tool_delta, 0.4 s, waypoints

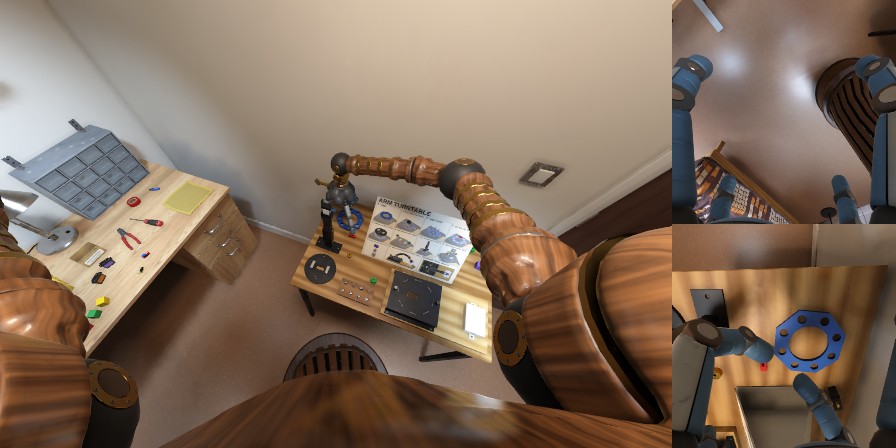R 21 861 646, 0 100 -1, 92 1 38, 37, tips 0 -28 163, 146 0 158, 0 29 163, -146 0 157. L -660 567 -196, 1 100 0, 19 -1 98, 195, tips 0 110 179, 110 0 179, 0 -110 179, -110 0 179. Base. Camera 988, 0 84 55, 100 0 0

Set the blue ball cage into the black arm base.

R509511579499501511499t500500500i501500500m500499500r500500500 L500500500 B500500500
